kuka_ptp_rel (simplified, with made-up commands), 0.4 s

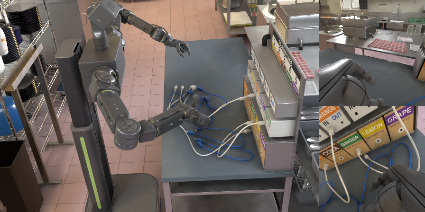R joints 61 69 -76 115 79 -36 98, 497 -163 159, -1 89 -45, 79 -27 -55, 15, tips 12 20 104, 12 58 105, 5 37 63, -8 33 55, -18 33 50. L joints 36 107 -53 135 37 -33 122, 445 355 228, 42 -50 -76, -77 -64 0, 17, tips 13 -19 104, 13 -60 105, 5 -37 62, -8 -34 56, -18 -33 50. Torso joints 723. Base. Camera 410 -1585 1178, -6 83 -55, 100 2 -9

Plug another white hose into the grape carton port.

R: PTP_REL {A1 -2.46, A2 -2.04, A3 -0.80, A4 -0.12, A5 5.37, A6 4.05, A7 -17.91}
R: GRIP(15.3)
